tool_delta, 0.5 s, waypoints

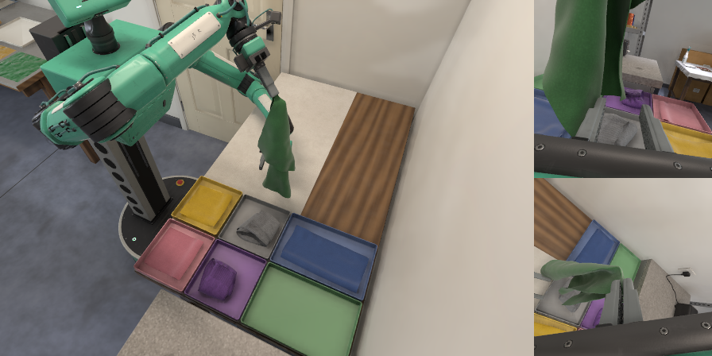R 15 485 649, 50 70 -52, 19 -67 -72, 3. L 7 829 692, -25 5 -97, -97 0 25, 43. Base. Camera 1013, 0 79 61, 100 0 0

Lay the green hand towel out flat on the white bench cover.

R500500500500500500497 L497502542500500500494 B500500500
